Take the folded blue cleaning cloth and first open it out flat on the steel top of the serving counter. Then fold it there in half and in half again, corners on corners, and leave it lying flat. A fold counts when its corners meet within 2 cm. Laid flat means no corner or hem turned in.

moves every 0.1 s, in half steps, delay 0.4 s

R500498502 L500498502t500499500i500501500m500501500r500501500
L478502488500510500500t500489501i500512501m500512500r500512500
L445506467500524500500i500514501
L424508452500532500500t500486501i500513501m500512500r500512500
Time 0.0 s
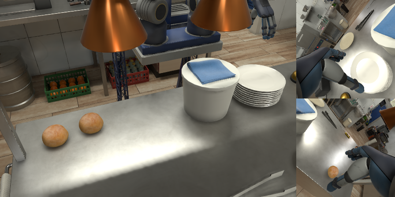C538 R462587465500600500533500406081t513490603i518589604m503590605r489590602e495514550 L599600480500600500467500594081t513510603i518411604m503411605r489410602e568514572

L418508449500534500500t500488500i500511500m500512500r500512500
L418510449498536500500t500488500i500510500m500512500r500512500
L418510449498536500500t500494500i500502500m500502500r500506500
L418508449500536502500t501480497i500511499m500505499r500504500
L418508449500536502500t500495500i500504500m500502500r500502500
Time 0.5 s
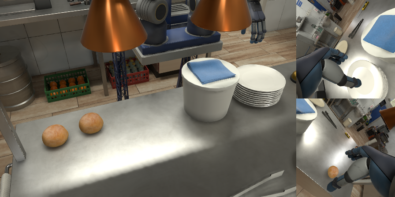C538 R462587464500600500533500406081t513490603i518589604m503590605r489590602e495514550 L587602472500600501484499599060t513497605i518426606m503423605r489423602e568514568

L420510450500534500500t501481496i500514498m500509499
L418510449500534500500t499507501i500497500m500502500
L420508450498536502500
L420508450498536502500
L442506464500526500500
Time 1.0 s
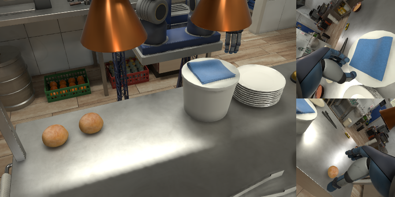C538 R462587464500600500533500406081t513490603i518589604m503590605r489590602e495514550 L565605458500600500518500598032t513480604i518438605m503433605r490433602e570517555

L472502486
hold
hold
hold
hold
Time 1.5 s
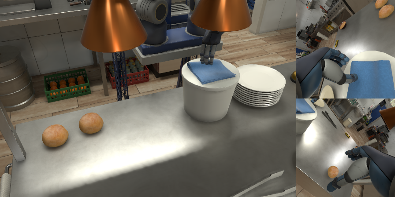C538 R462587464500600500533500406081t513490603i518589604m503590605r489590602e495514550 L547608445500600501545499589039t512486605i518435605m503435605r490434602e571524539

hold
L501496504
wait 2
L500502500
L499520496
L498540491498500500500
L498548491
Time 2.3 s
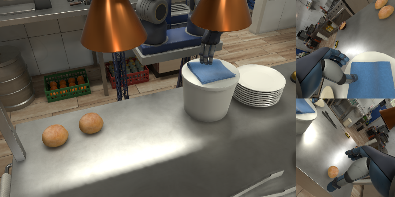C538 R462587464500600500533500406081t513490603i518589604m503590605r489590602e495514550 L547607445500600500544500590039t512486605i518435605m503435605r490434602e571524539

L500546492498498502500
L499538494
L498530498
L500516502
hold
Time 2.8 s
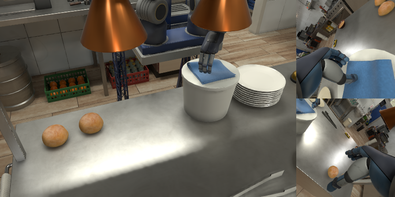C538 R462587464500600500533500406081t513490603i518589604m503590605r489590602e495514550 L546616443500600500544500590039t512486605i518435605m503435605r490434602e572526534

hold
Lt501501500
Lm500499501
L500500502
hold
L500502502
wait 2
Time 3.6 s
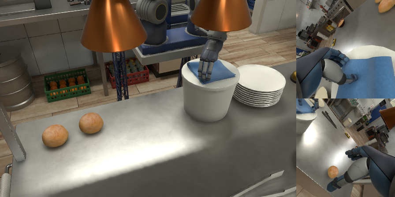C538 R462587465500600500533500406081t513490603i518589604m503590605r489590602e495514550 L546622442499600499544501590040t513487605i518435605m503435605r490434602e574529531

Lt500495500i500505500m500505500r500505500
hold
Lt500495500i500505500m500505500r500505500
Lt500495500i500505500m500505500r500505500
Lt500495500i500505500m500505500r500505500
Lt500495500i500505500m500505500r500505500
Lt500495500i500505500m500505500r500505500
Lt500494500i500505500m500505500r500505500
Lt500494500i500505500m500505500r500505500
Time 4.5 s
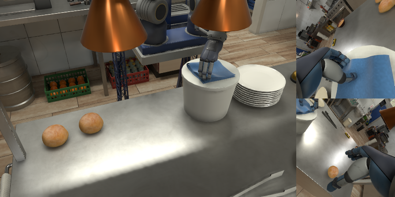C538 R462587464500600500533500406081t513490603i518589604m503590605r489590602e495514550 L546622442499600499544501590029t513482605i518441605m504440605r490440602e574529530

Lt500494499i500506500m500505500r500505500
Lt500493499i500506500m500505500r500505500
Lt500493499i500506499m500505500r500506500
Li500507500m500505500r500506500
Lt500495500i500507500m500505500r500506500
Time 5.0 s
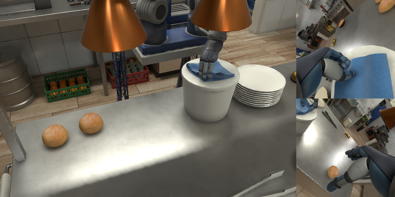C538 R462587464500600500533500406081t513490603i518589604m503590605r489590602e495514550 L546622442499600499544501590017t513477605i518448606m504447605r490448602e574529530

Lt500495500i500506499m500505500r500506500
Lt500495500i500507498m500505500r500506500
Lt500493499m500506499
Lt500498499m500506499r500503499
Lt502481493i498511495m500506497
